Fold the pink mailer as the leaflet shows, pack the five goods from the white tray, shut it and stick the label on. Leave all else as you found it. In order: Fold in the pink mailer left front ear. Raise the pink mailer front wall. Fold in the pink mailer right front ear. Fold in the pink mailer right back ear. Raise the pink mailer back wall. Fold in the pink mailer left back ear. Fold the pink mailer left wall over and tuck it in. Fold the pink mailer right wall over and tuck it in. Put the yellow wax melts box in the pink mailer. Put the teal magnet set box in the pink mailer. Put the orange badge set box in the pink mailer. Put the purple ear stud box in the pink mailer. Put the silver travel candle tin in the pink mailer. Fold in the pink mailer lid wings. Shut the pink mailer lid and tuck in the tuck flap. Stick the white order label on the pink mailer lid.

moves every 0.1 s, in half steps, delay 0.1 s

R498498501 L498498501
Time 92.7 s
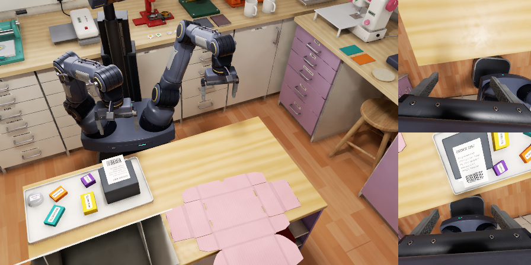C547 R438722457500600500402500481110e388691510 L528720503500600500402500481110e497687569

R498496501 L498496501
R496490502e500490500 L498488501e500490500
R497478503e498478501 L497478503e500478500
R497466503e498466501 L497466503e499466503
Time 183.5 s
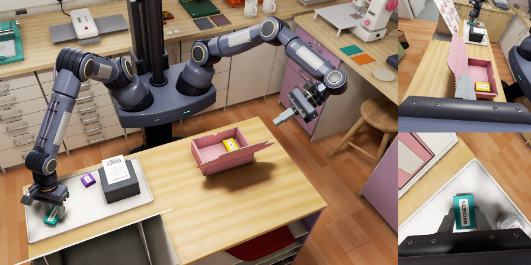C547 R388759394495598480403500522039e413655466 L573704452422557474463491592000e577663534

R501406502
R501408502
R501440502
R499478503
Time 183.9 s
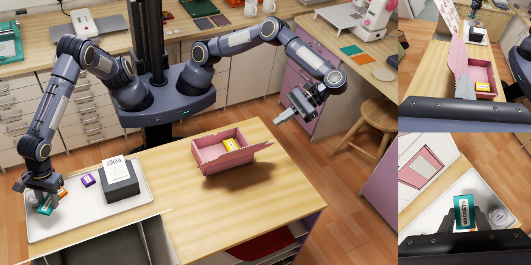C547 R388742394495598479403500522039e413648473 L573704452422557474463491592000e577663534

hold
hold
hold
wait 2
R501500502
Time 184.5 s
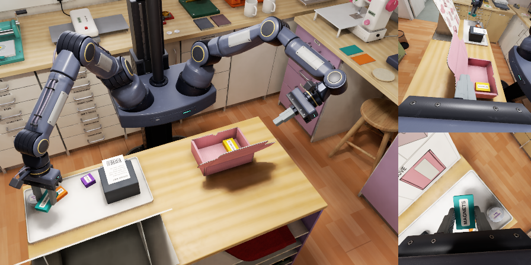C547 R388739394495598480403500522039e413647473 L573704452422557474463491592000e577663534

hold
hold
hold
R546498526500494500500
R593498549500486500500
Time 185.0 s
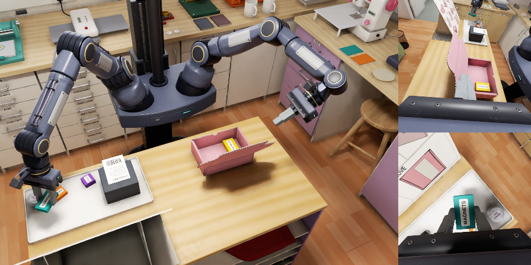C547 R388739394495598480403500522039e413647473 L573704452422557474463491592000e577663534

R618496562498484501500
R619498564500484500500
R614498562502484499500
R613498560502484499500
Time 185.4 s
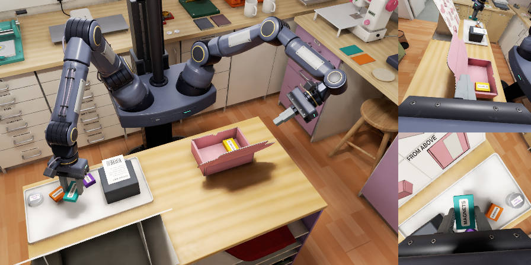C547 R410739405497598479401499512039e419639483 L573704452422557474463491592000e577663534

R615498559500484500500
R615500559500484500500
R615498559499484498500
R613498560501484497500e538488527
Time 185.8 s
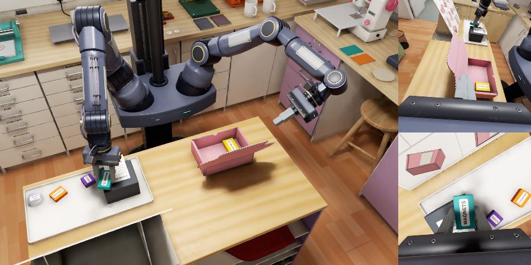C547 R434739417499598479400499501039e424634492 L573704452422557474463491593000e577663533

R616498561502482499500e543490525
R613500560500484500500
R617500563500484500500
R616498561500484500500
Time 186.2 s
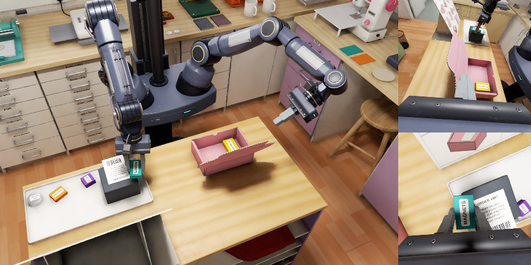C547 R458739429502598479401499489039e432632497 L573704452422557474463491592000e577663533

R616500561502482499500
R615500559502484499500
R616502556499484498500
R615502548499486498500
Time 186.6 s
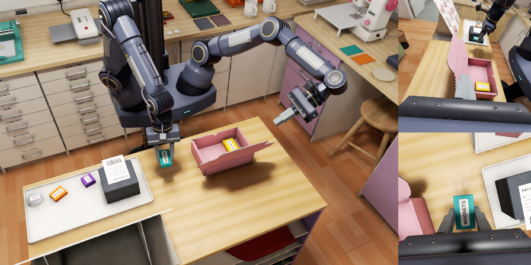C547 R482740442504598480403499477039e443632502 L573704452422557474463491592000e577663533

R614506542499486498500
R609508535502488499500
R609512531502488499500
R603516525499488498500
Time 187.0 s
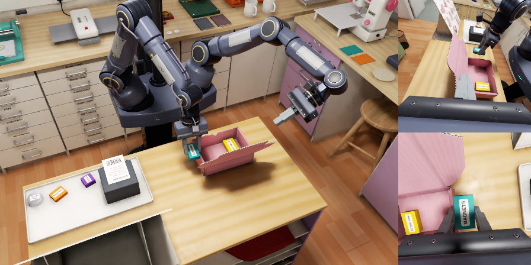C547 R507741451506598480405499468039e456636504 L573704452422557474463491592000e577663533

R575540517499492498500
R544564511499496498500
R517582504
R505584502
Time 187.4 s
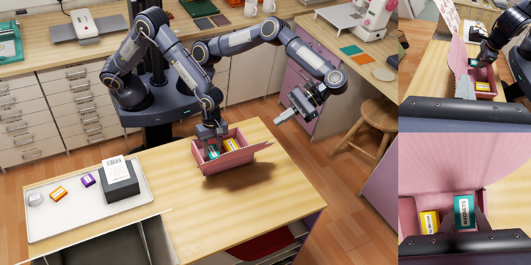C547 R523749454507598480407499463039e469643503 L573704452422557474463491592000e577663534

R498566501
R496540500
R496516502500498500500
R496504502
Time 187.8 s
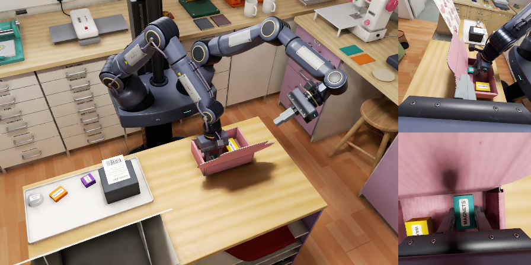C547 R524763455507598480407500463039e476650500 L573704452422557474463491592000e577663534

hold
R496504502500500500500
R496504500
R491504500
R487506499500500500514
R487506499500500500512
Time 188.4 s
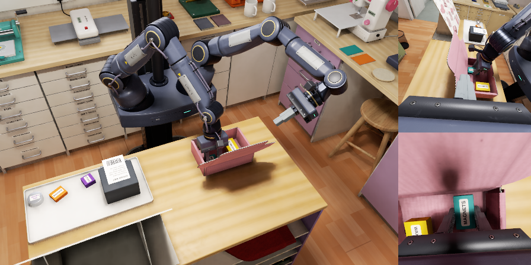C547 R524763455508598480407500462039e476650500 L573704452422557474463491592000e577663533

hold
hold
R496500502
hold
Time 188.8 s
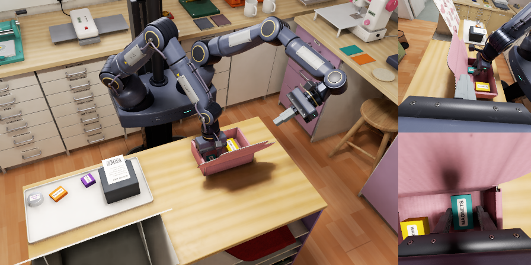C547 R523763454508598481407500462051e475649500 L573704452422557474463491592000e577663533

R496494502
R496464502
R496428500
R490400498
R474398496500498500514
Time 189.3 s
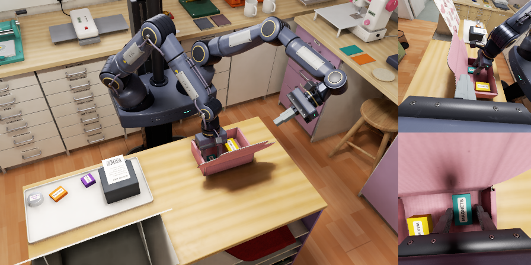C547 R523756454508598480407500462051e472646501 L573704452422557474463491592000e577663534

R433424487500492500500
R394458476501488502525
R371482469501486502500
R368490468500486500500
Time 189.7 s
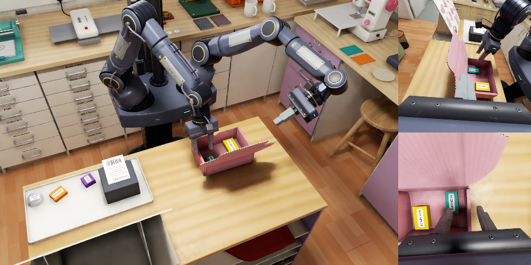C547 R510741452509598481409500458051e456636503 L573704452422557474463491593000e577663533

R369494465500488500500e414482487
R368498462500488500500
R370500463501488502500
R370500461501490502500
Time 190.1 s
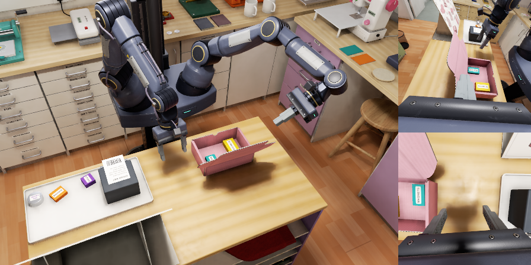C547 R484740444511598482414500449076e437632500 L573704452422557474463491592000e577663533

R369500459501490502500
R369502459500490500500
R370502461498490501500
R369500459498488501500
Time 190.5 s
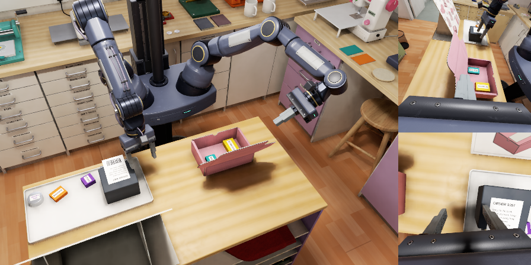C547 R457740436512598483418500442076e420632498 L573704452422557474463491592000e577663533

R371500460501488502500
R373502459501490502500
R371502460498490501500
R373500459498488501500
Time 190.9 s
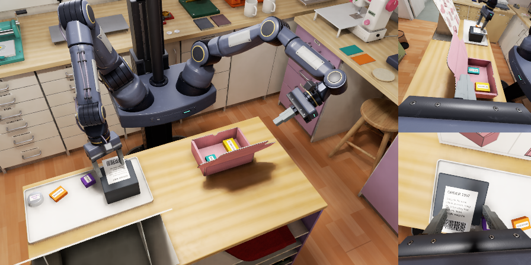C547 R430740427513598484423500436076e410634496 L573704452422557474463491592000e577663533

R371500460500488500500
R371500460501488502500
R371502460501490502500
R381502462498490501500
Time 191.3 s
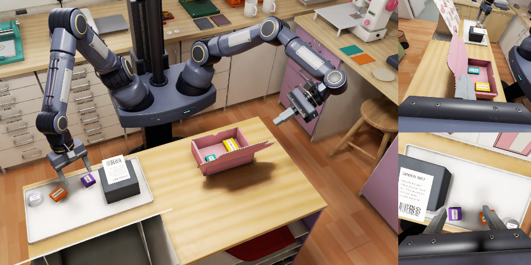C547 R403741418515598485429500430076e404638490 L573704452422557474463491592000e577663533

R425500478
R468498492
hold
R501498502501500502500
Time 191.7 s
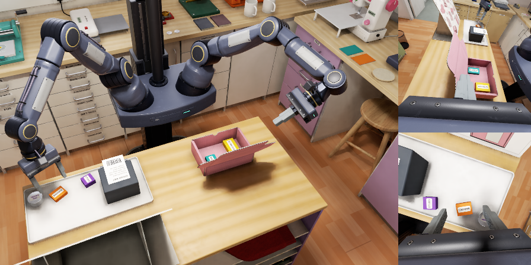C547 R387741413515598485432500427076e400642484 L573703452422557474463491592000e577663533

hold
hold
R500534511499492498500e502510484
R500570515499484498500
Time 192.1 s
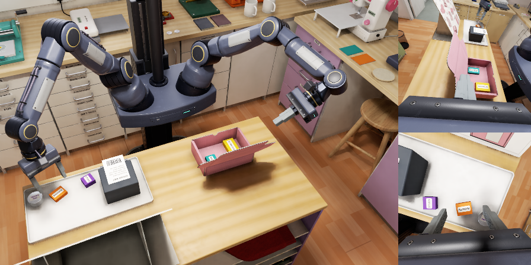C547 R387741413515598486432500427076e401642484 L573704452422557474463491592000e577663533

R499584513500486500500
R501576506500494500481
R499560503
R499546503
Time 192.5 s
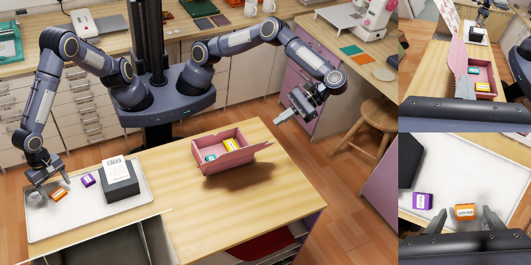C547 R387756415517598487438500421076e399648478 L573704452422557474463491592000e577663533

R501524502
hold
hold
R499498503500500500460
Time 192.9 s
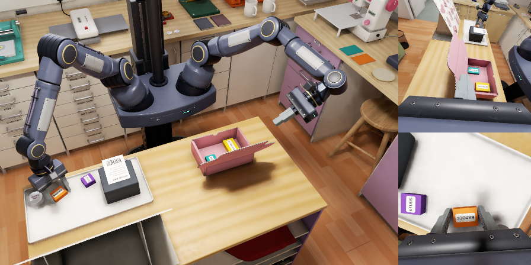C547 R387763415517598487438500421057e398651475 L573704452422557474463491592000e577663533

R498498501500500500460
R498498501498500501490
R499500503498500501490
R501496502500500500490
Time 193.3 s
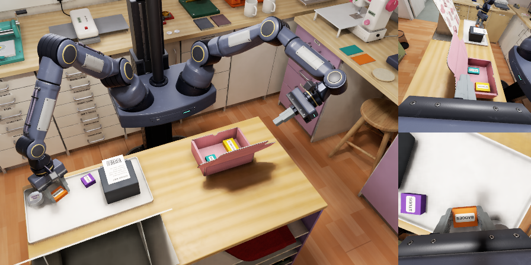C547 R387762415516598487438500421049e398650475 L573704452422557474463491592000e577663533

R501486502
R501468502
R499440503
R499414503
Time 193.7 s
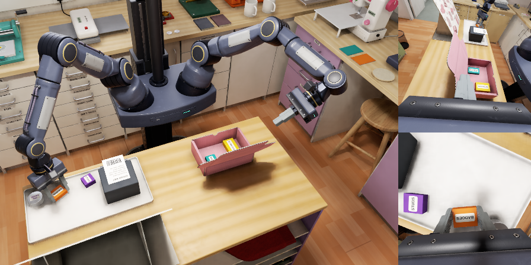C547 R387760415516598487438500421049e399649476 L573704452422557474463491592000e577663533

R501402502
R501410502
R499446503
R499478503
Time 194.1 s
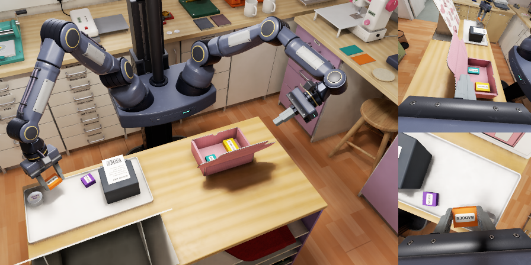C547 R387742415516598487438500421049e400642485 L573703452422557474463491592000e577663533

hold
hold
R548498516500504500500
R596498530500510500500
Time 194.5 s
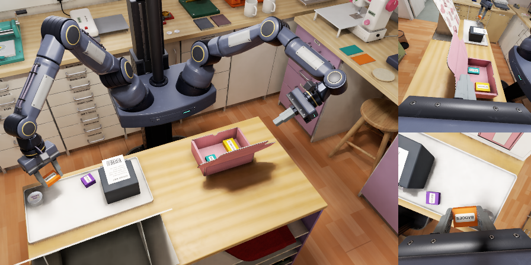C547 R387739415516598487438500422049e400641486 L573704452422557474463491592000e577663533

R622496539498512501500
R624498540499512498500
R622498541501512497500
R622498539502512499500
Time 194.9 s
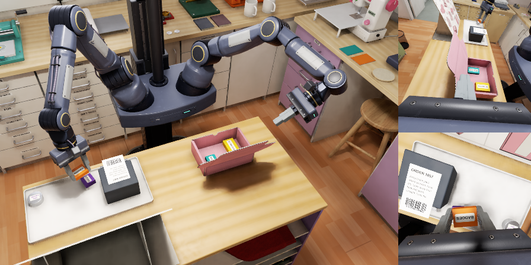C547 R412739423515598485431500427049e405636494 L573704452422557474463491592000e577663533

R617496539500512500500
R620498540500512500500
R622498541499514498500
R617498539499514498500e545492502
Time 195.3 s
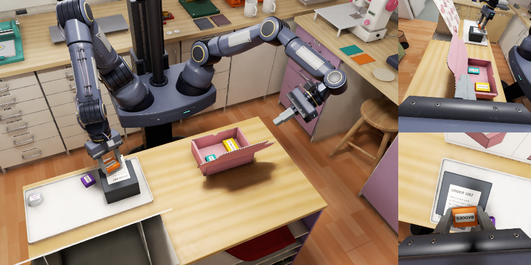C547 R437739430513598484425499433049e410633498 L573704452422557474463491592000e577663533

R620498540499512498500
R618498540502512499500
R617498539502512499500
R619498538499512498500
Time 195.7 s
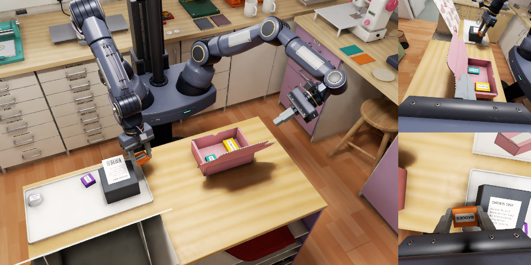C547 R462739438512598483420500441049e420631499 L573704452422557474463491592000e577663533

R619498538499512498500
R622498539499512498500
R615500535500512500500
R615502533500512500500
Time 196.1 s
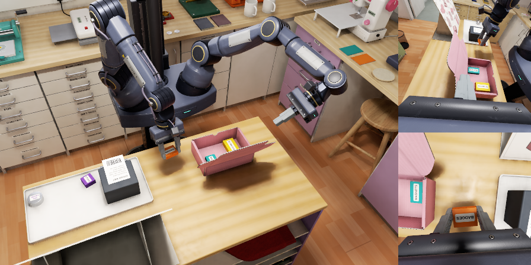C547 R487739446511598482415500448049e435632499 L573704452422557474463491592000e577663533

R613504529501510497500
R609504525499508498500
R608504523499508498500
R610506522499508498500
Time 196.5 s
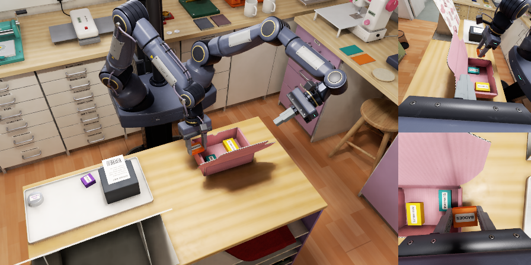C547 R511740451509598481411499454049e452636501 L573704452422557474463491592000e577663533

R609506520499508498500
R609506520500506500500
R607506521500506500500
R600510520499506498500
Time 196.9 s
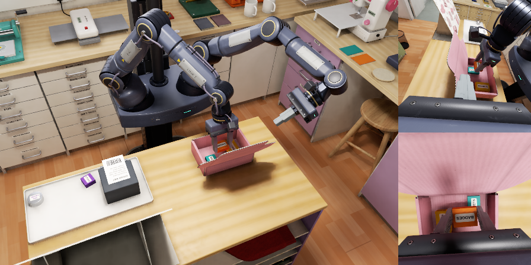C547 R534741456508598481409499459049e469644503 L573704452422557474463491592000e577663534

R576534515499506498500
R543562508
R516582502
R503582501
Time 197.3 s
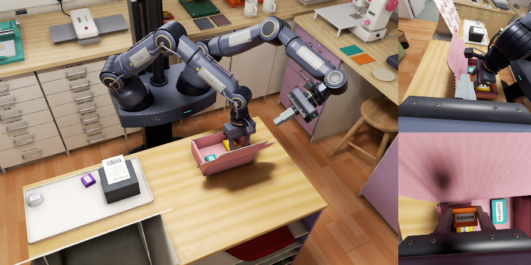C547 R548751458507598480407499462049e483654503 L573704452422557474463491592000e577663534

R496564502
R496538502
R496516502
hold
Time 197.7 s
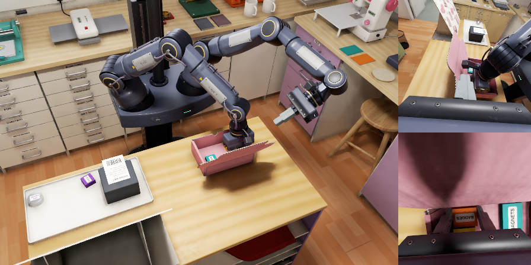C547 R549763458508598480407500462049e487660502 L573704452422557474463491592000e577663534

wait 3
R496498500
hold
hold
R497498499
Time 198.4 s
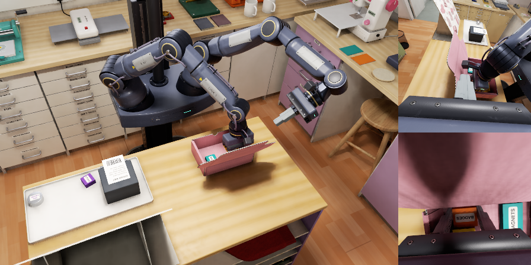C547 R548763458508598480407500462049e487661501 L573704452422557474463491592000e577663534

hold
hold
R498498501500500500514
R498498501500500500512
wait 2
